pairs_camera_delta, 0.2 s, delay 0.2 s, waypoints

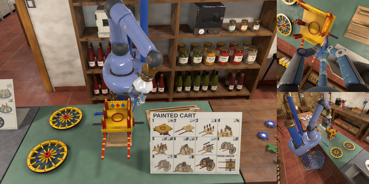R -9 45 1040, -30 72 62, 95 30 10, 1, tips 0 -12 146, 5 4 146, -5 4 146. Base. Camera 937, -2 -80 -60

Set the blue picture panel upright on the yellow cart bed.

position x=-25 y=+11 z=-11 rotation rx=+2.0 ry=-6.6 rz=-2.7 grip=+3 thumb thumb_x=+0 thumb_y=+15 thumb_z=-8 index index_x=-16 index_y=-11 index_z=-12 middle middle_x=+16 middle_y=-11 middle_z=-12 | base forward=+0 left=+0 turn_left=+0.0
